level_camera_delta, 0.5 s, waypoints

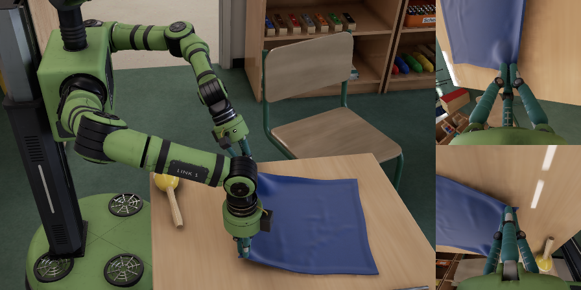R 58 834 717, 7 100 6, -75 9 -65, 5. L 85 826 991, 44 81 -39, -88 29 -38, 7. Camera 874, 0 60 80, 100 0 0

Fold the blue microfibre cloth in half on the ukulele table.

R499476500500500500495 L499475500500500501495
